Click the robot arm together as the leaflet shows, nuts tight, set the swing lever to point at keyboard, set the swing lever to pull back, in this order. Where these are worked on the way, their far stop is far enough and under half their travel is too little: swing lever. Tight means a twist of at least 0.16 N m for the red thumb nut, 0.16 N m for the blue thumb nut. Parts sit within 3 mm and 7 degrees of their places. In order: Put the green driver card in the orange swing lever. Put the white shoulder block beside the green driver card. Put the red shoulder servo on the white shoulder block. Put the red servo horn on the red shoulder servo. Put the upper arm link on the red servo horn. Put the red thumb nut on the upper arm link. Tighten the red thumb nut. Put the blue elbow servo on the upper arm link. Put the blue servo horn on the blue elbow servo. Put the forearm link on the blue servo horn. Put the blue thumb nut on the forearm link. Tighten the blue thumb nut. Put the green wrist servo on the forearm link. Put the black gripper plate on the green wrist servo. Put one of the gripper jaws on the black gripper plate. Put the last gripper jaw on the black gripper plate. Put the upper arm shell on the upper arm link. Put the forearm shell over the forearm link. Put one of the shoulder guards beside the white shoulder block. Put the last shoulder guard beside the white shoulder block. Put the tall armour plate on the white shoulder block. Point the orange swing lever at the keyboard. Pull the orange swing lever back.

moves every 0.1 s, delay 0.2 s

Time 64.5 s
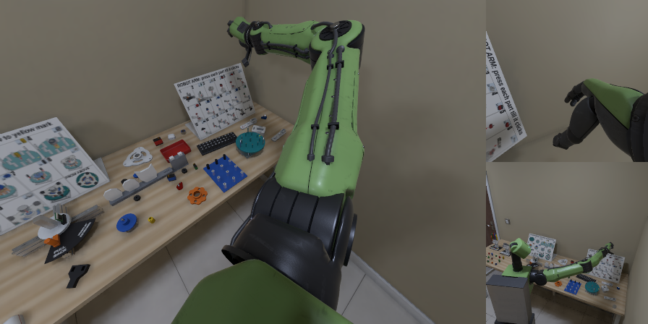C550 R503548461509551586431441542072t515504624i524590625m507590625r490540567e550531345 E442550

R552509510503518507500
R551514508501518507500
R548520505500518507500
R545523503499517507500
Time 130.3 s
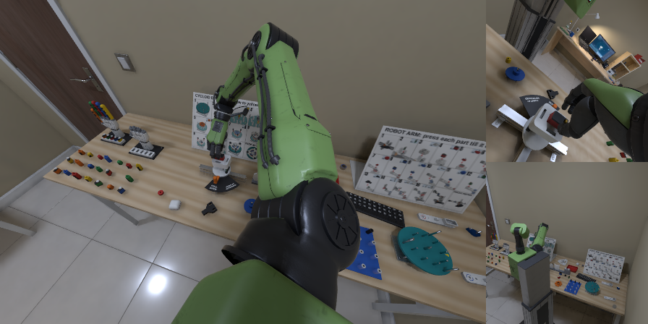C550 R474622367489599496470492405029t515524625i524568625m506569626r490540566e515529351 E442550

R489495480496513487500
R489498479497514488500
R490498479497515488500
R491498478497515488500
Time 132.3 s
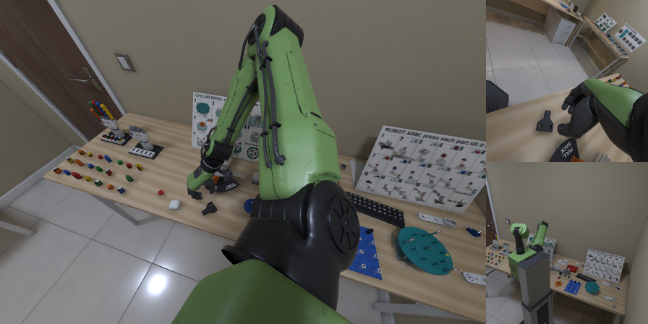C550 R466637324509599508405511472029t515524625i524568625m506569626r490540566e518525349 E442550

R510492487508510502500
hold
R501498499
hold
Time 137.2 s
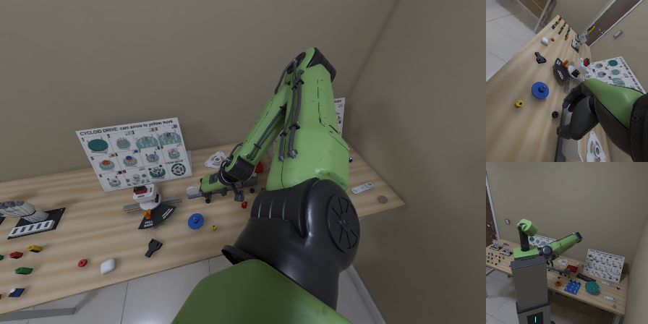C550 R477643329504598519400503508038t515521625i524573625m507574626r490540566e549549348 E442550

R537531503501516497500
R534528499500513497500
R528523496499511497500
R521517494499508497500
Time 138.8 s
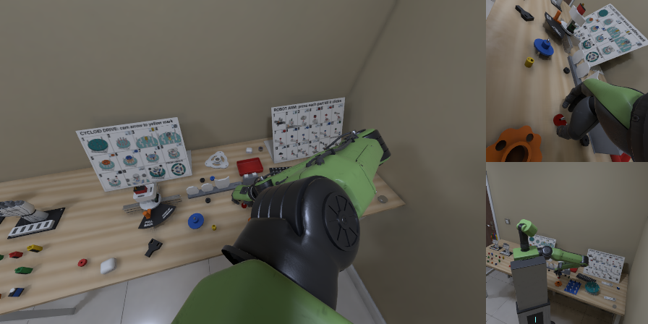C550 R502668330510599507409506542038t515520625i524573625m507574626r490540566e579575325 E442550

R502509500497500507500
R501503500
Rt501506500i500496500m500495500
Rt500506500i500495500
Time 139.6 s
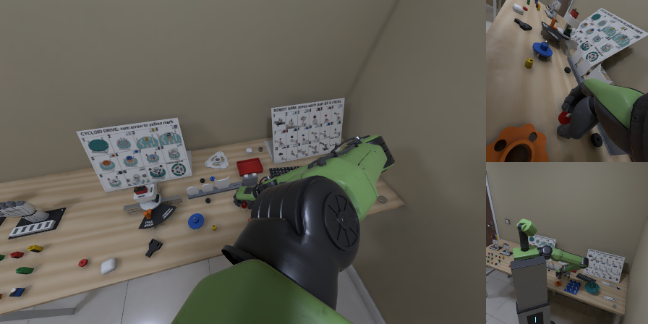C550 R502674331499600500408499540030t515522625i524568625m507568626r490540566e581578321 E442550

Rt501508499i500495500m500494500
Rt501509499i500495500m500494500
Rt501505499i500495500m500499499
Ri500494500
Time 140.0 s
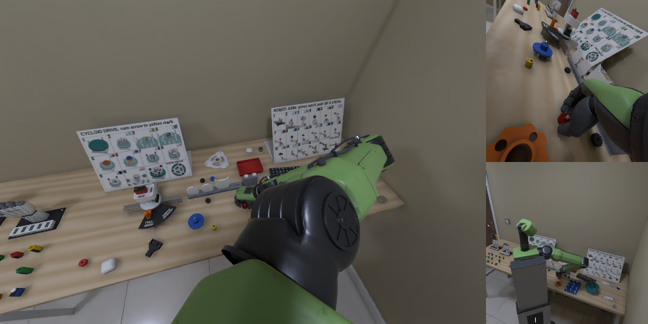C550 R502673331499600500408499540022t514524625i524562625m507561626r490540566e581578321 E442550

Rt501507499i499499500m499497499
Rt501511498i499498499m499494499r500500499
Rt501516497i499497498m499493498r500500497
Rt502518496i499495498m500493497
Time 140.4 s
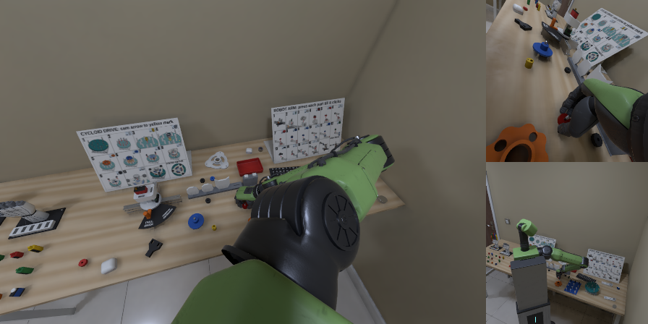C550 R502673331499600500408499540020t514524625i524559626m506560626r490540566e581578321 E442550

Rr500500497
Rm500493497r500500497
hold
Rr500500497
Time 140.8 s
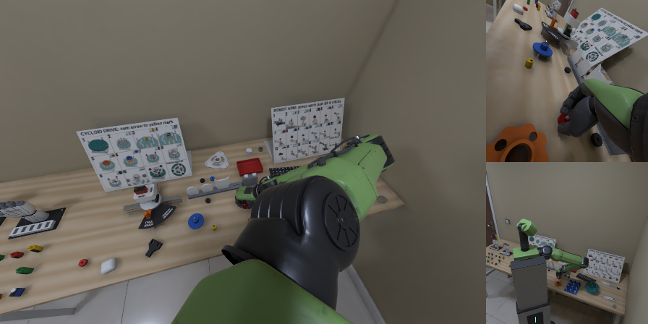C550 R502673331499600500408499540018t515525625i524558625m506559626r490540562e581578321 E442550

hold
R499501500501500499500t501517495r500501497
R498494500503501495500
R496485498506501492500
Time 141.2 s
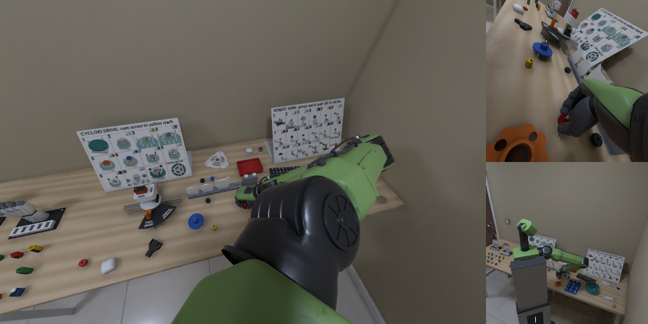C550 R502673331499600500408499540018t515526625i524558625m506559626r490540559e581578322 E442550

R492474494507499491500t500515497i499494498m499491497r500501499
R490467489505498492500
R488467483499497494500
R486472477493496495500t500515496m500491496r500501499
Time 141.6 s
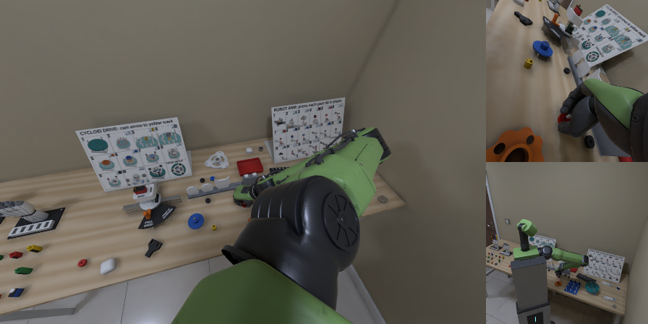C550 R500666330510599507409506540018t515527625i524559625m506560627r490542557e576571329 E442550

R485479472489494495500
R486485470488493495500
R487493480490489496500
R488501494493484498500
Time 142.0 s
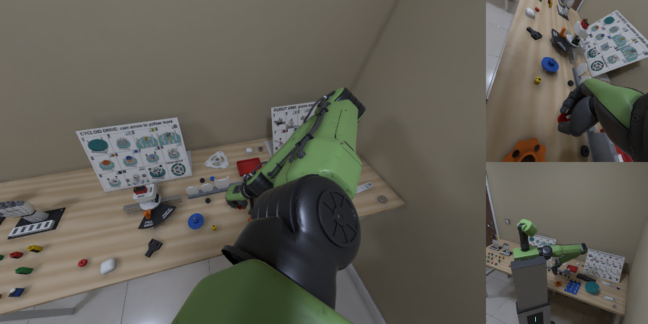C550 R495655319517599499407517533018t515527625i524559625m506560627r490543556e551553347 E442550

R488506508496481500500
R488507515497481501500
R487505519498481502500
R487503520498481502500
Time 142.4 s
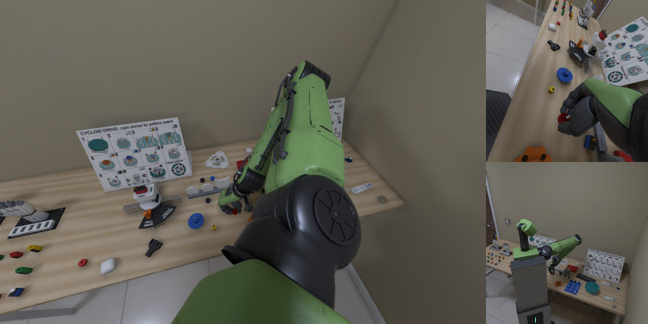C550 R490655318521598495403521509018t515527625i524559625m506560627r490543556e536545352 E442550

R488500520498481502500
R489498520499481502500
R489496521499481503500t499515496
R489494522499481503500
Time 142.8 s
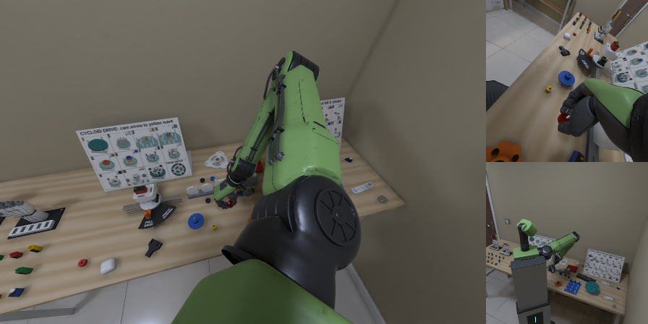C550 R485656326519598497403519482018t515527625i524559625m506560627r490543556e529541353 E442550

R489491522498481503500
R489489522498481503500
R489486521499481503500
R489484521499481502500
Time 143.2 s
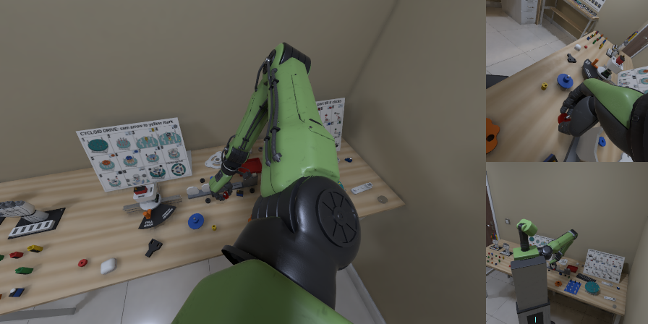C550 R480653335516599500412514455018t514527625i524559625m506560627r490543556e523537352 E442550

R489481521498481502500
R489479521498482503500
R489476520498482503500
R490474520498481503500
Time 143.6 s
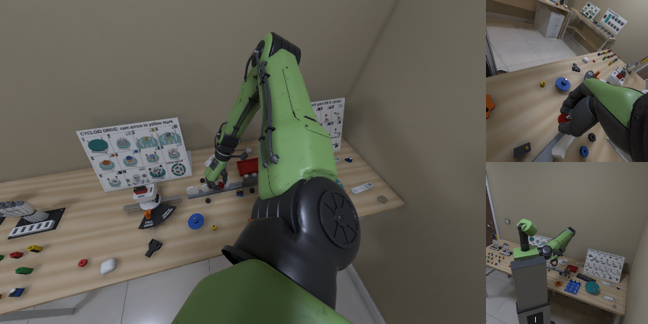C550 R475646344511599501427509432018t514527625i524559625m506560627r490543556e517532352 E442550

R489471519498481503500
R489469518497481503500
R490466516497481502500
R490464515497481502500
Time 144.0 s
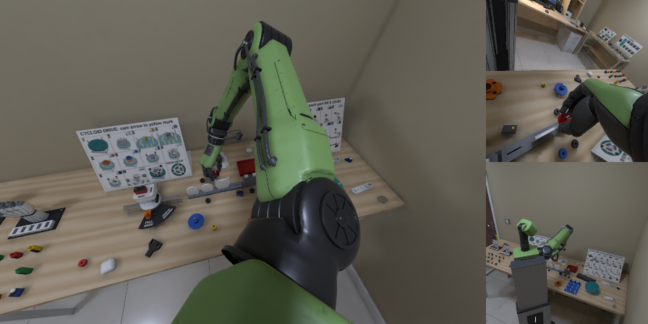C550 R470635353506600501448504415018t514527625i524559625m506560627r490543556e510528350 E442550

R490460514497482503500
R491459513496482503500t500514496m500490495
R491458511496482503500
R492461508497484502500
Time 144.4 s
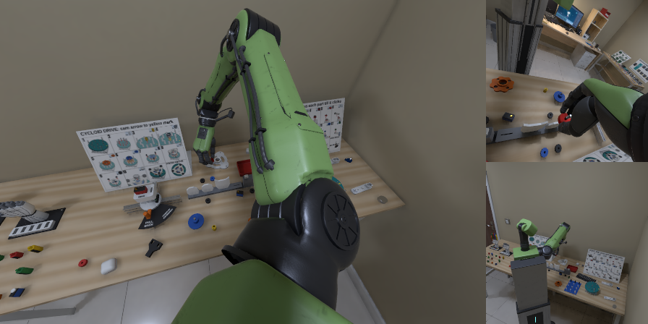C550 R466620359502600497472498404018t514527625i524559625m506560627r490543556e504523347 E442550

R495475505498490501500
hold
hold
hold
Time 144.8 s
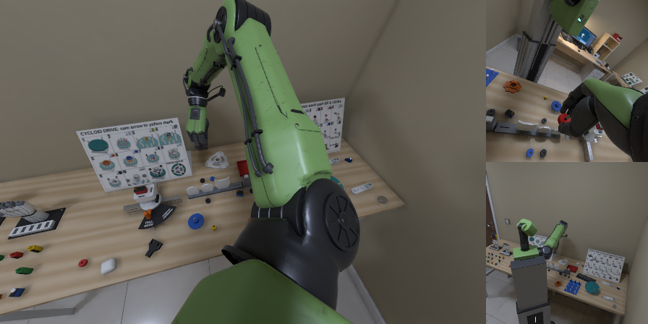C550 R463606362500600494491494401018t514526625i524558625m507560626r490543556e500520345 E442550

hold
hold
hold
hold
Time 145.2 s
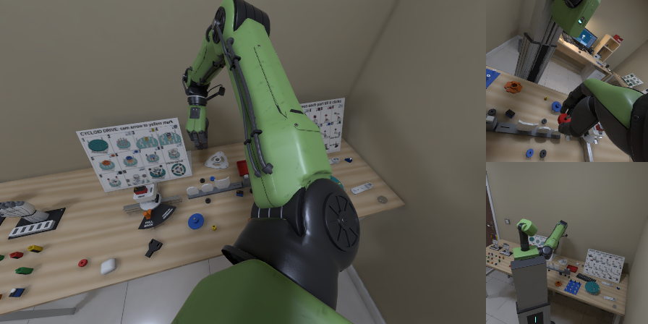C550 R464607362501600494491494401018t514526625i524558625m507560626r490543556e499520345 E442550

R500501500
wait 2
Rt501516496
B503500505
B509500519
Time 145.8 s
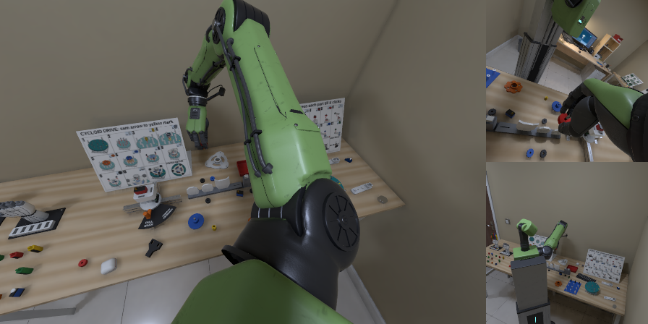C550 R464607362501600494491494401018t514526625i524558625m507560626r490543556e499520345 E442550

B517501535
R496501500 B520501542
R495501500 B517501534
B509500517
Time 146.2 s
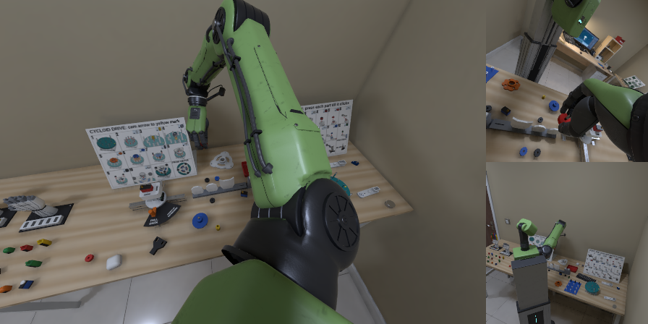C550 R463607362500600494491494401018t514526625i524558625m507560626r490543556e495520346 E442550

B502500512
R507497498 B499500521
B499500539
R495501500 B500500554
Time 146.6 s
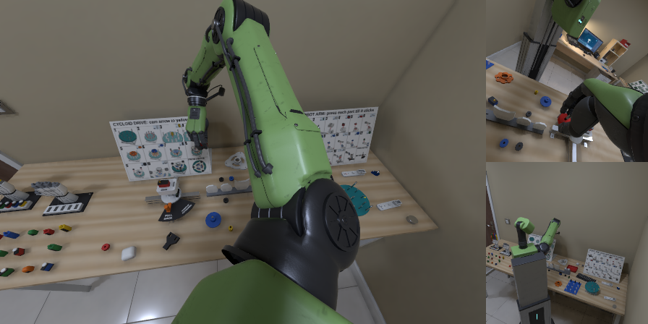C550 R463607362501600494491494401018t514526625i524558625m507560626r490543556e498520345 E442550

R494501500500499499500 B500500566
R497500499 B500500572
B500500573
B500500569
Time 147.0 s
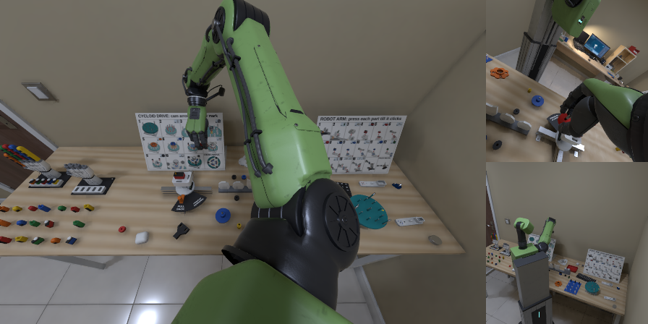C550 R464607361501600494491494401018t514526625i524558625m507560626r490543556e496520344 E442550

B500500562
Rt502515496 B500500551
B500500537
R502499500 B500500521
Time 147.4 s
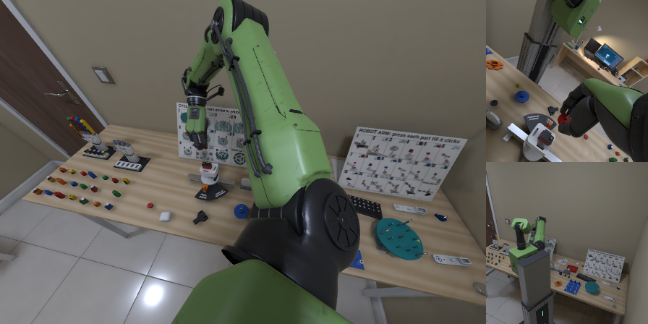C550 R463607361501600494492494401018t514526625i524558625m507560626r490543556e497520345 E442550

hold
R502500501500501501500
hold
R500500500
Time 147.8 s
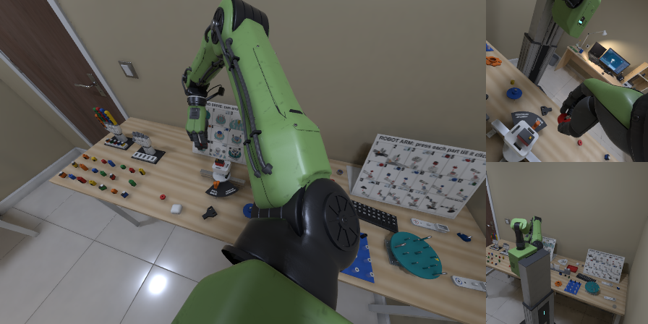C550 R463607362501600494491494401018t515526625i524558625m507560626r490543556e499520345 E442550

hold
hold
R500502500
R500507500e500507500
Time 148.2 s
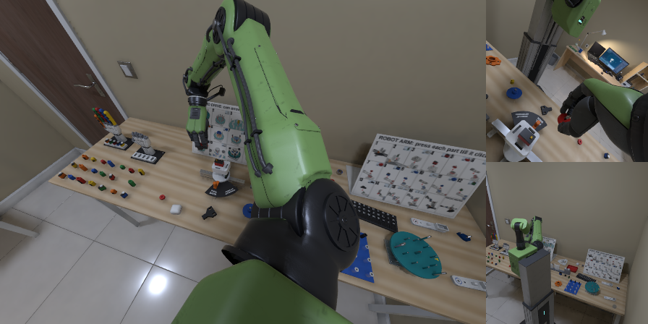C550 R464607362500600494491494401018t515526625i524558625m507560626r490543556e500520345 E442550

R500512500e500513500
R500512500e500513500
R499506500e500507500
hold
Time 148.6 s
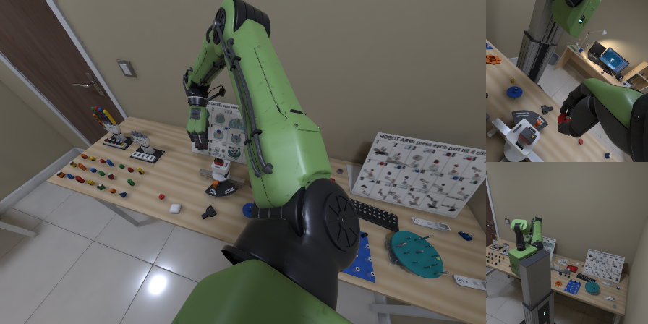C550 R464607362500600494491494401018t515526625i524558625m507560626r490543556e500521345 E442550

Rt500515496
hold
hold
R506514504501504500500
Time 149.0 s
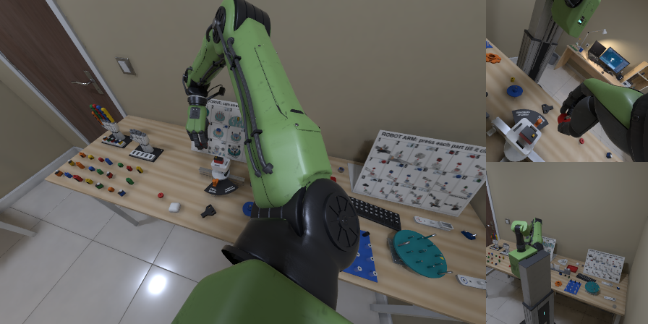C550 R463607362500600494491494401018t515526625i524558625m507560626r490543556e500520345 E442550

R513528509502508500500
R518535510502509500500
R518534510503508501500
R512529506503506501500
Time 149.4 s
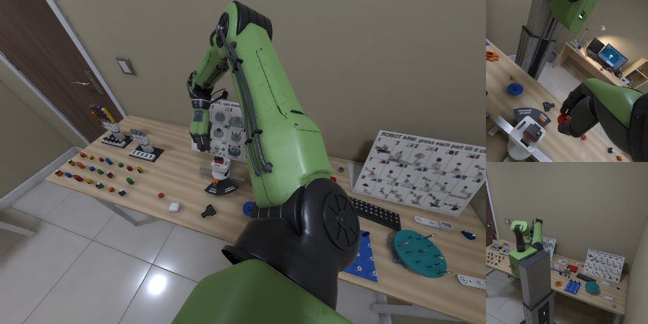C550 R467614364500600495484495401018t515526625i524558625m507560626r490543556e503525348 E442550

R505522502504503501500
R501512499
hold
hold
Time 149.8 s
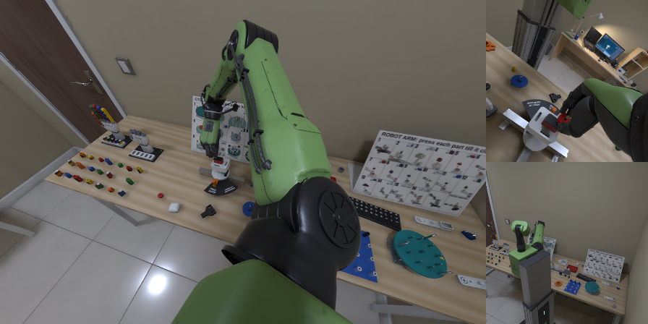C550 R471625366498600500477499403018t515526625i524558625m507560626r490543556e505529350 E442550

hold
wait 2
R499499500t499515496
hold
hold
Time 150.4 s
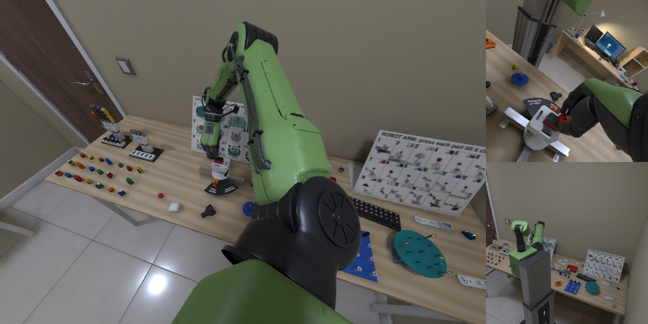C550 R471625366498600500477499403018t515526625i524558625m507560626r490543556e505529350 E442550

hold
R500502500
R500506500e501506500
R500510500e501510500
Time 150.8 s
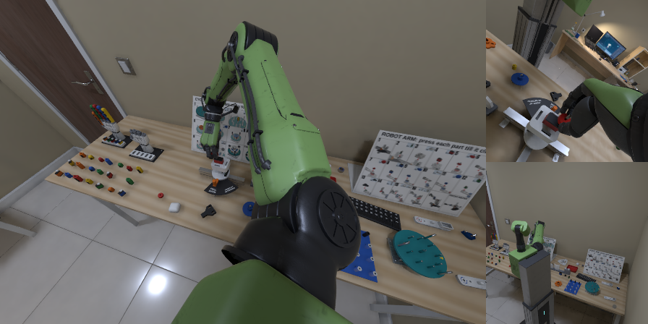C550 R471625366498600500477499403018t514526625i524558625m507560626r490543556e505529350 E442550

R500509500e501509500
hold
hold
hold
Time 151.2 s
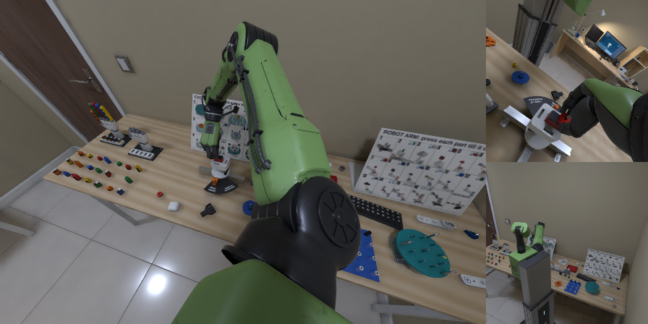C550 R471625366498600500477499403018t513526625i524558625m507560626r490543556e505529350 E442550

hold
R500503500t502515497
R500507500e500506500
R500510500e501510500
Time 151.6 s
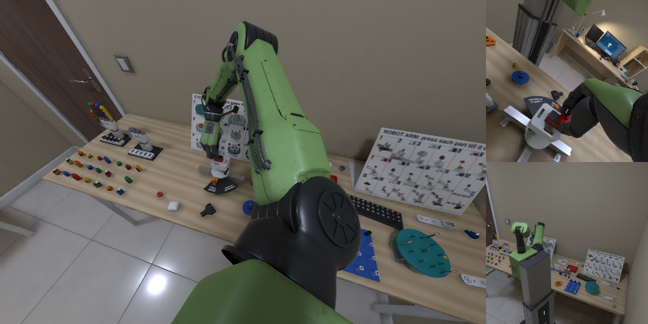C550 R471625367498600500477500403018t513526625i524558625m507560626r490543556e505529350 E442550

R500511500e501509500
hold
hold
R500503500
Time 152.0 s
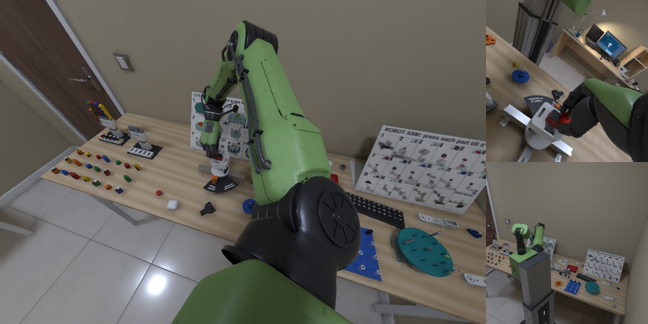C550 R471625367498600500477500403018t514525625i524558625m507559625r490543556e505529350 E442550

Rm499493497
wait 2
R500505500
R500506500
R500506500
hold
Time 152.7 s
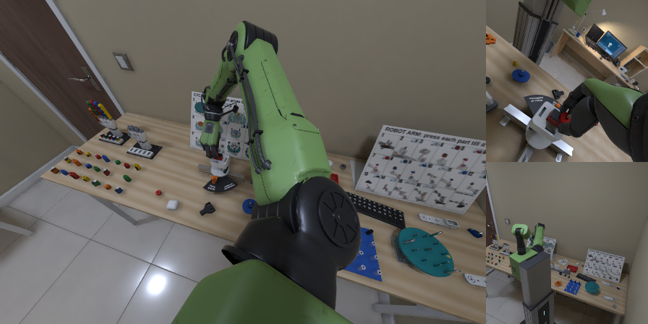C550 R471625367498600500477500403018t514525625i524558625m506559624r490543556e505529350 E442550

Rt501517496i498495498m500494498
hold
hold
hold
